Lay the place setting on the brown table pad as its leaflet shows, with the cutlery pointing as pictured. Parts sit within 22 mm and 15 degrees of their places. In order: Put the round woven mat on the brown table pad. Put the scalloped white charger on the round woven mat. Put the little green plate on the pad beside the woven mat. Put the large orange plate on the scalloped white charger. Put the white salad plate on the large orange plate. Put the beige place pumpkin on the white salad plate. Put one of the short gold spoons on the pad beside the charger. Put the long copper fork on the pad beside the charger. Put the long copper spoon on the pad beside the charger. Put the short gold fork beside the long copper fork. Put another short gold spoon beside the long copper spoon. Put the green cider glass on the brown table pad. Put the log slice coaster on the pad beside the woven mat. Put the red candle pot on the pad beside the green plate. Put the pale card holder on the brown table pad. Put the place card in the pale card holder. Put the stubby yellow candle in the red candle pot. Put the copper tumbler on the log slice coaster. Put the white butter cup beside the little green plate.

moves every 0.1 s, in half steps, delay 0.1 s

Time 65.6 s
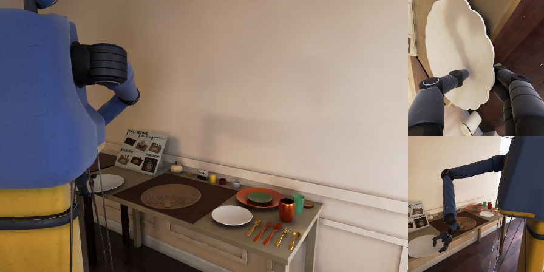C512 R333667648505579561494561421025t500475676i515524678m485522678e397527643

Rt500504501i500496501m500501500
Rt500504501i500496501m500501500
Rt500505500i500495500
R500484500t500506500i500494500
R498468502t500506500i500499500
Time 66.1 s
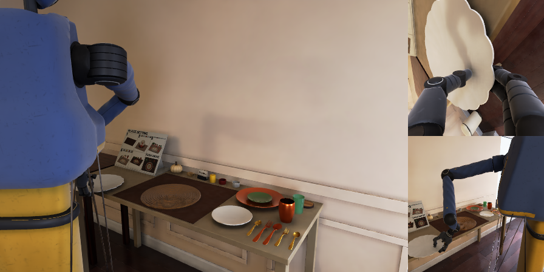C512 R333667648505579561494561421015t500482677i515518679m485522678e397526643

R499452504t500505500
R499444506t500506500i500500499
R500436510t500506500e510452511
R498428514t500503498i500495498m500497499e510442513
R499420518t500509495i500488496m500490497
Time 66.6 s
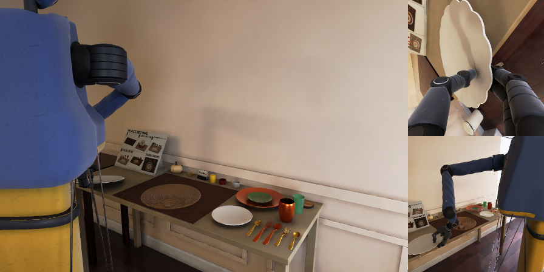C512 R333652651504579561494561421007t500491676i515519678m485521678e400515646

R500414522t500518489i500480492m500482493
R502410526t500524486i500477490m500478491
R500404526m500482492e526426508
R500400526t500523486m500482492e525420506
R500396528i500480491e529418503
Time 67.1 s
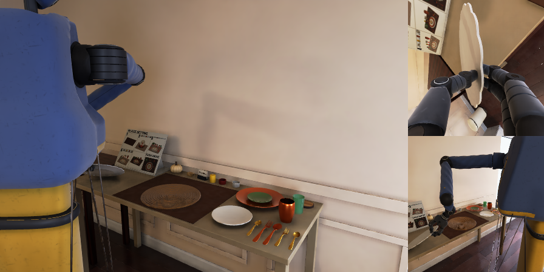C512 R334627658504579561494561421000t500494674i515513677m485515676e406495648

R506396527m500482493
R515398528
R539408526502496500500
R562424522502492498500t500525485i500481492m500484494e598434492
R587452514502490500500e611440486
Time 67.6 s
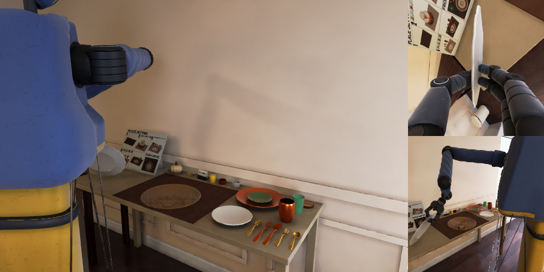C512 R342603666503579561496561421000t500493675i515513676m485514676e423475647

R599476509502490500500e631464481
R604490504500490500500e650490474
R606496503500490500500e661506466
R604496502502488500500e667510455
R601498500500488500500e663514446
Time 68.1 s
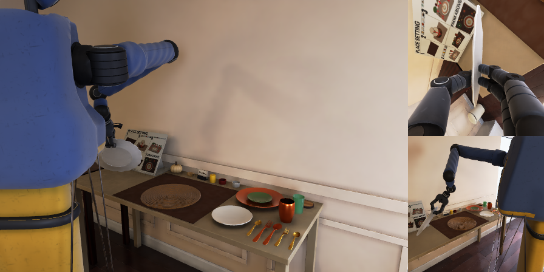C512 R370600667497579561504561421000t500493675i515513676m485514676e460470639

R592498495500490500500e658518436
R588496494502490500500e654522427
R588498490502490500500t500526484e651524417
R587498486500488500500e647524408
R586498480500488500500e647528394
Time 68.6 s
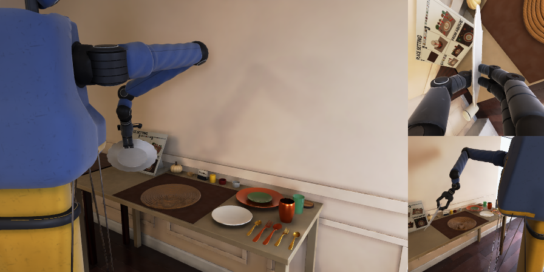C512 R395601665491580560512560421000t500493675i515513676m485514676e498474619

R585496474500488502500e642530384
R585496472502488502500e634530375
R584496466502488502500
R581498463500488500500
R577498459500488500500
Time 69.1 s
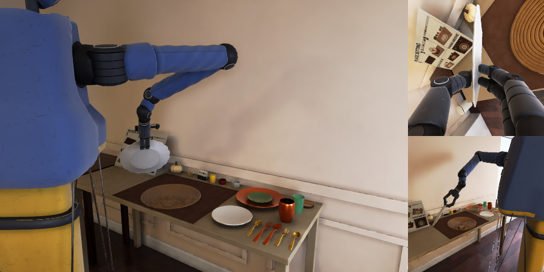C512 R418601657485580558521560423000t500493675i515513676m485514676e529481588

R578498455500488500500
R577498451502488502500e587534344
R579498449502488502500
R577498447502486500500
R577502447500486500500t500526483m500485494
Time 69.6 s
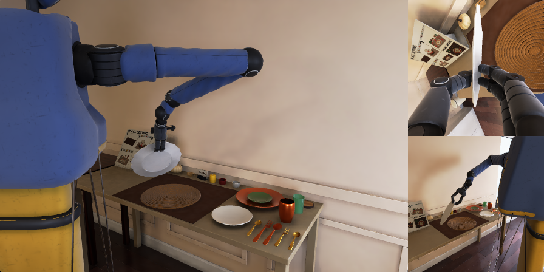C512 R440602644478580556530560426000t500493675i515513676m485514676e549489548

R574508446500488500500
R566522441500492500500
R550542435
R538556433
R532564434502500502500
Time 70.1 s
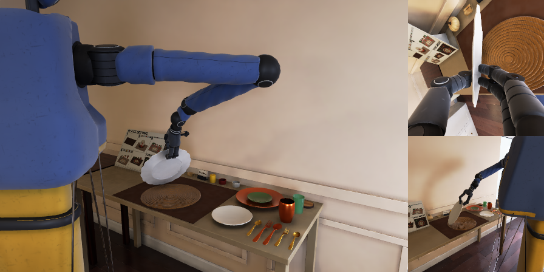C512 R455611627475581554535559427000t500493675i515513676m485514676e554498516

R530566434
R528568435
R527572439e498508460
R525578443e499506478
R521578454e499504506
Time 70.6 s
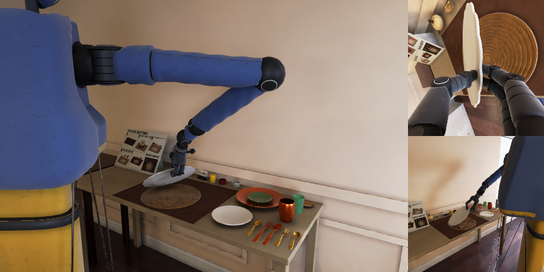C512 R463631611474580554534560428000t500494674i515513677m485515676e554500505

R516580461e499500535
R513580466
R510576474
R505570481
R500554490t500522487i500478490m500482493
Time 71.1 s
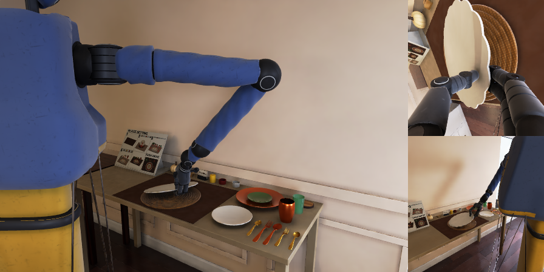C512 R467652604474579555534561428000t500496673i515515678m485517677e554502521

R497542494e492520542
R497528496
R497520496498500498500i500476489m500480492
R498510498
hold
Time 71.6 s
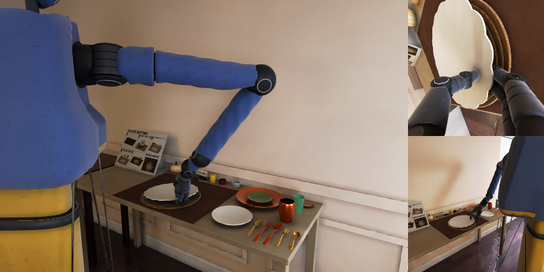C512 R467660603474579555534561428000t500496672i515516678m485518678e552505529

hold
R498500498t500518490i500478490m500482492
Rt500508496i500491496m500492497
Rt500499500i500501500m500501500
Rt500498500i500501500m500502500
Rt500497500i500502500m500502500
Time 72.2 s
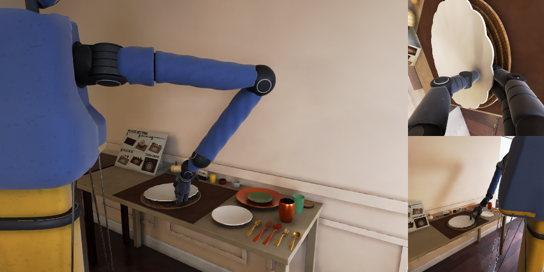C512 R467660603474579555534561428002t500495672i515519679m485520678e552506529

R499496496t500496500i500502499m500503499
R505494483t500489502i500502499m500503499e504498473
R511492470t500488503e507496454
R518490459t500490503m500502500
R519486456
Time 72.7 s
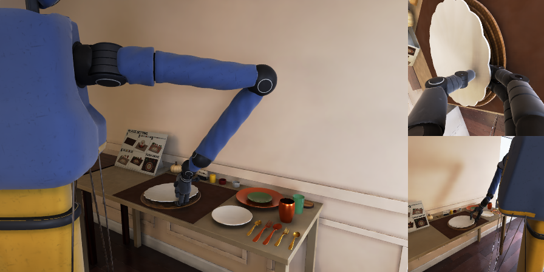C512 R468660599474580554534560428018t500483675i515522678m485524678e553504522

R516470463t500497501i500499499
R510454472m500499500e508468438
R505454483t500499501i500498500m500497500
R502466489m500495500
R500480498
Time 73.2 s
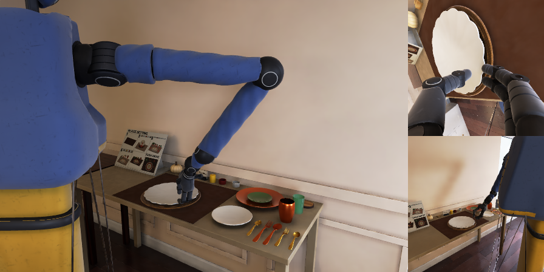C512 R472651592474580554535560428021t500479676i515521678m485523678e554497508

hold
hold
hold
hold
R510484500498500498500t500491500i500508500m500509500
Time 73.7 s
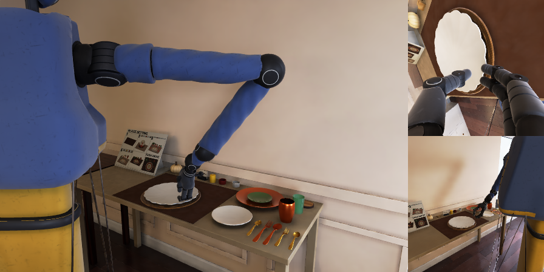C512 R472650592474580554534560428019t500479677i515520678m485520678e554497507

R527472504496502499500t500483500i500517500m500517500e502476463
R556478511491504497500t500477500i500524500m500524500
R586492519485504494500t500475500i500526500m500526500
R601500526483504493500t500474500i500527500m500527500
R603502526483504493500t500473500i500527500m500527500
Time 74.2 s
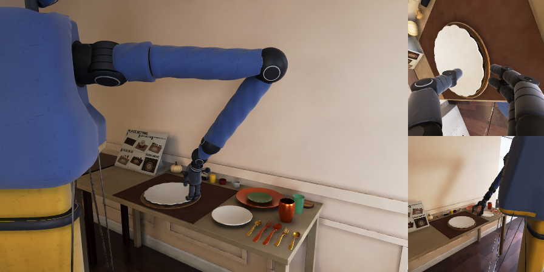C512 R487647594478585548534553422074t500451677i515548678m485548678e554491498

R605502526482504491500t500474500i500527500m500526500
R603500526482504491500t500480500i500521500m500523500
R603500526480504491500t500487499i500515499
R601502526480506491500t500491499i500507499e503510518
R601502526483506493500t500494499e502516524
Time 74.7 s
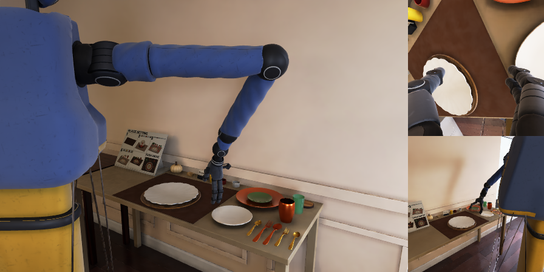C512 R516648600485593534534537413143t500418677i515582679m485583678e554490498

R603502526483504493500t500497500
R605500526482504491500t500501500
R603502526482504491500t500501500
R601502524480504491500
R603502524480506491500
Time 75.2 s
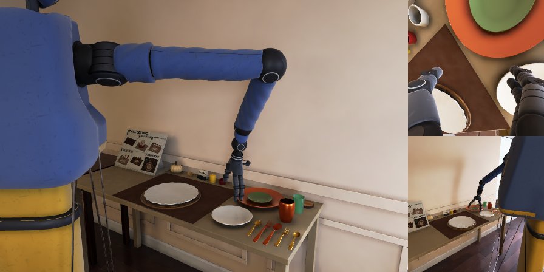C512 R544649606491598520531521407147t500415677i515584678m485584678e555494508

R601502526482506489500
R601502526482504489500
R593500524482504491500
R578500520487504492500
R557500513491502493500
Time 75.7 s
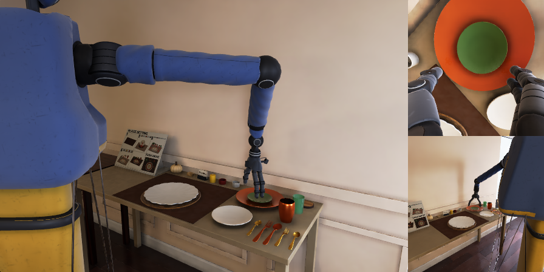C512 R571650612497600504527504404147t500414676i515584678m485584678e554499523

R536498508493500495500
R517498505
hold
R498496498500500498500
R498496498
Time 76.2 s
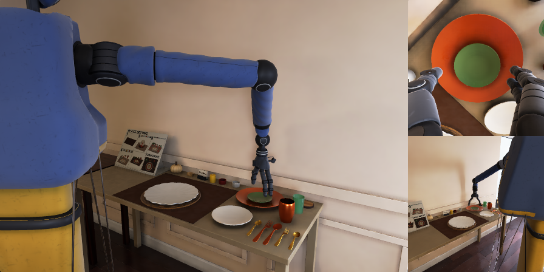C512 R578650613499600500527500404147t500414676i515584678m485584678e553501527

hold
hold
R497514494
R494532491
R494542491
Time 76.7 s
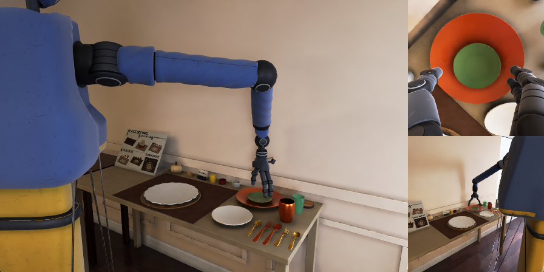C512 R578654613500600500527500404147t500414676i515584678m485584678e553502529

R497540494e493516533
R499534496
R498526500
R497514496
hold
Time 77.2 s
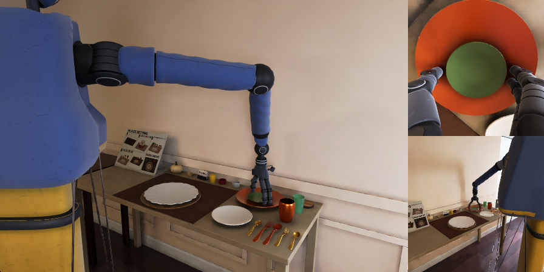C512 R578662613500600500527500404147t500415676i515584678m485584678e552504533

hold
R499504496t500504500i500496500m500496500
Rt500512500i500488500m500489500
R497504496i500488500m500488500
Rt500510500i500489500m500487500
Rt500496501i500499501m500501501
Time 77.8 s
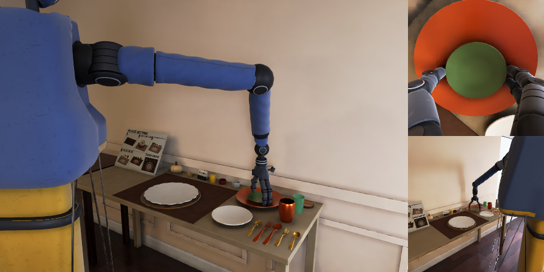C512 R578663613500600500527500404129t500423676i515575678m485575678e552505534

Rt500500502i500497501m500500501
Rt500505503i500495502m500499502
Rt500507502i500494501m500498501
Rt500509501i500492501m500495501
hold
R497498496
R497490496
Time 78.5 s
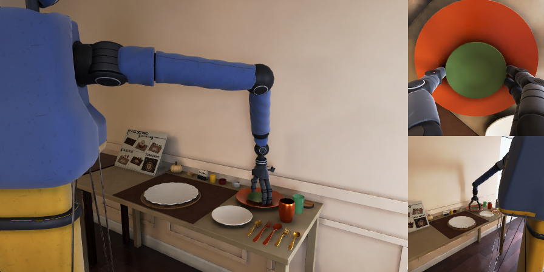C512 R578663613500600500527500404129t500423677i515574678m485574679e552504533

R496472499
R490454502500504500500
R463446512500512500500
R431448525500520500500
R408464535500524500500
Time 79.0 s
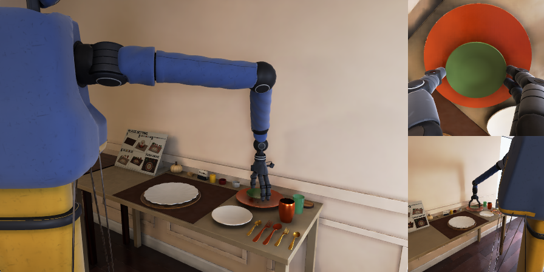C512 R573654615500600500521500402128t500423677i515574678m485574679e553501529

R401482538500528500500
R399490542500530500500
R401492542500530500500
R399490542500530502500e488512553
R401492542500528502500
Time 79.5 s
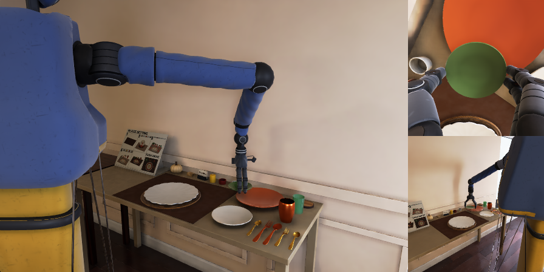C512 R547651626501600500494500400128t500423677i515574678m485574679e551503537

R398490547500528502500
R400494544498530500500
R404492548500530500500
R404494548500530502500
R403494550500530502500
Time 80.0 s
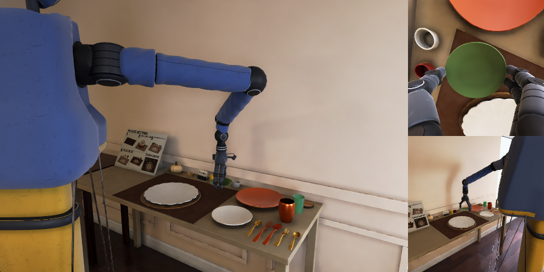C512 R522650640500600500467500406128t500423677i515574678m485574679e546508553

R405496552500528500500e469518572
R405494554500528500500e464520577
R408494555500530500500e461520575
R406498556500530500500
R408498557500530500500
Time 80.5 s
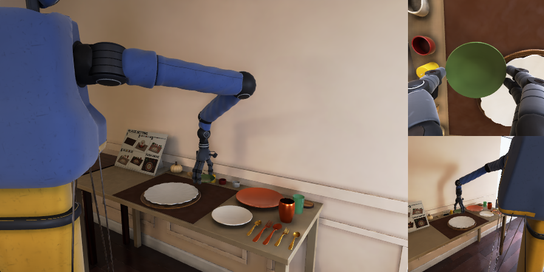C512 R497650655500600500442500419128t500423677i515574678m485574679e537513572

R408498557500530500500t500507501i500491501
R410498557500530500500
R412498559502530500500
R411498563502530500500e441522572
R411500565500530500500e435522573
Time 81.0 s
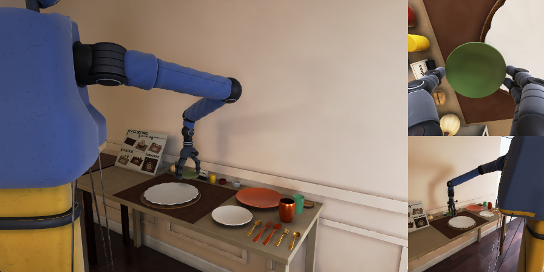C512 R473651672500600500421500438129t500422677i515573678m485574679e524519591

R411500565500528500500e430524572
R413502564502528500500e428526568
R417502564502530500500e427524564
R422508559502528500500
R430516554502524500500
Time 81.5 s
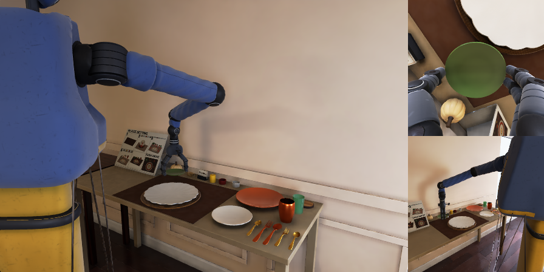C512 R451653691500600499407499463129t500422677i515573678m485574679e505525610

R451528538502516500500
R471538521502510500500
R491538506
R496530499
R500514498
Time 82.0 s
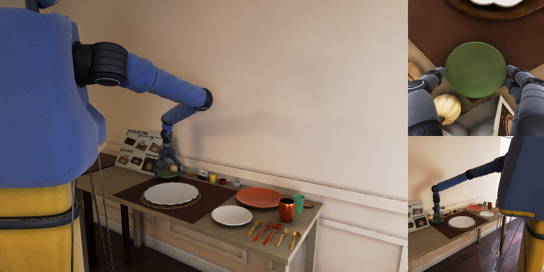C512 R442662698500600500404500473129t500422677i515573678m485574679e495532615

hold
hold
R498494498500500500500
R500496498t500506501i500494501m500498500
R500498498t500502500i500498500m500499500
Rt500499500i500501500m500501500
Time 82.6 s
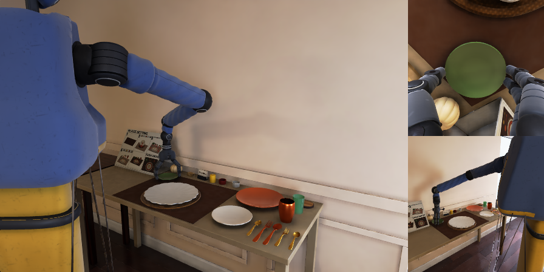C512 R442664698500600500404500473129t500422677i515573678m485574679e495533615

Rt500498500i500502500m500502500
R497494496t500497500i500503500m500504500
R497484496t500496500i500504500m500505500
R498472498t500496500i500506500m500505500
R498468498t500498500i500505500
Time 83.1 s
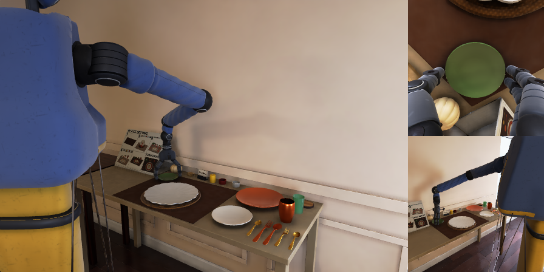C512 R442662698500600500404500473139t500417677i515578678m485579679e496532615

R498474498
R500484498i500501500m500501500
hold
hold
hold
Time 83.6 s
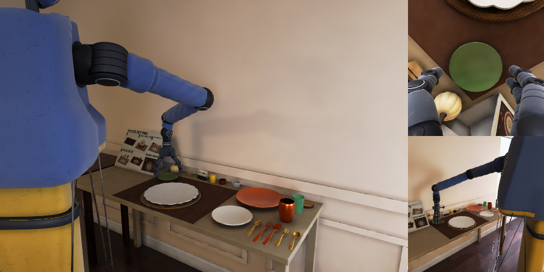C512 R442658698500600500404500473144t500416676i515582678m485582678e497530615

R505478491t500509500i500491500m500493500
R515462479502500498500t500513500i500488500m500489500
R540462457503500493500t500511500i500488500m500489500e543474475
R563474437502500489500t500506500i500488500m500490499
R575482427502500488500t500504500i500488500m500489500
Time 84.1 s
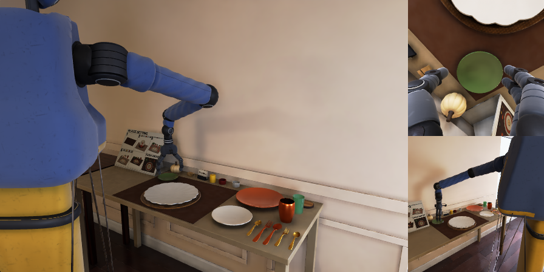C512 R450652690504600502404505473117t500429677i515567678m485569678e506525608

R577488423502502488500t500505500i500488500m500489500
R577488423504500487500t500507500i500488500m500488500
R575488423504500485500t500508500i500488500m500489500
R575488425502500486500t500509500i500488500m500488500
R575490425502500488500t500509500i500488500m500488500
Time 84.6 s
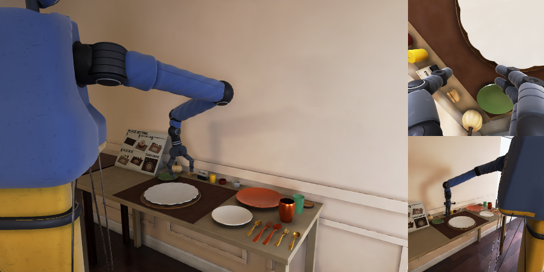C512 R471649670517598505405517474088t500439677i515549678m485552678e523521592

R577490423502500488500t500509500i500488500m500488500e551480439
R577488423504502487500t500509500i500488500m500488500e547478440
R577488423504502485500t500511500i500488500m500488500
R575488425502500486500t500512500i500488500m500488500
R573488426502500488500t500512500i500488500m500487500
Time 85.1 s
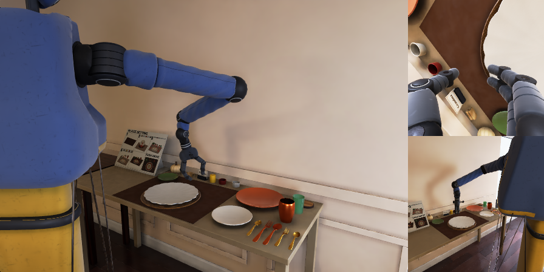C512 R492647649528596508408529475054t500455677i515530678m485533678e535515575

R575488425504500487500t500512500i500495500m500489500
R577490423504500485500t500512500i500496500m500494500
R575490423504500485500t500513500m500497500
R575488425504500487500t500502499i500497499m500497499
R575488425504500487500t500503499i500495499m500495499
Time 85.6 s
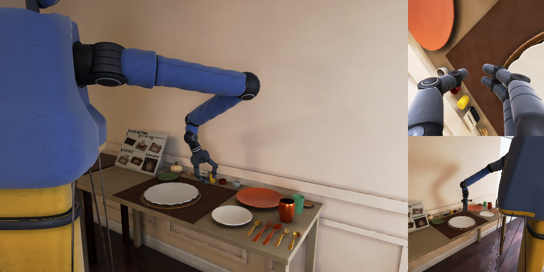C512 R513644629539591511412541476028t500472677i515523678m485523678e546511554

R575490423504502487500i500499500m500499500
R577490423504502485500t500506500i500499500m500498500
R575492425504500485500t500508498i500497499m500497499
R572498428502500488500t500501500i500502500m500502500
R561516438502500489500t500499501i500502501
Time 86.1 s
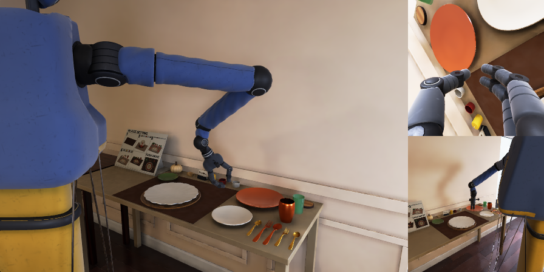C512 R534643609550585513418552477019t500478675i515520677m485519677e552505533

R543534455503500491500
R524538474
R506530489
R497514496
R496502499
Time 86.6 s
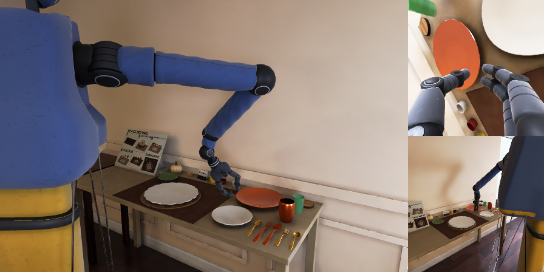C512 R540651602554583514420556478024t500476677i515522678m485522678e552505530

hold
hold
hold
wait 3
R496496499
hold
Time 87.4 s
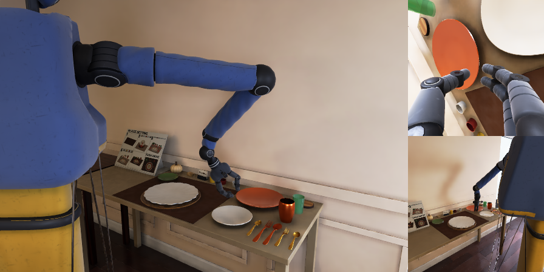C512 R540651603553583514420555478024t500476677i515522678m485522678e552505530

hold
hold
R502512500
R506528499e496506515
R508540501
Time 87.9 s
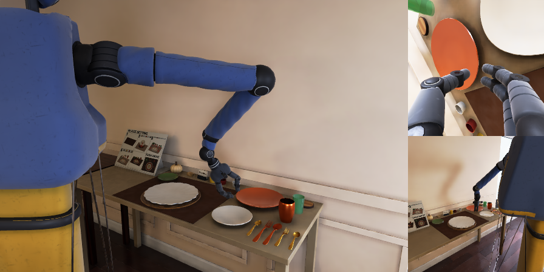C512 R541655603553583514420555478024t500476677i515522678m485522678e552506531

R511540502
R514532500
R517518503
R521508505
R521500505
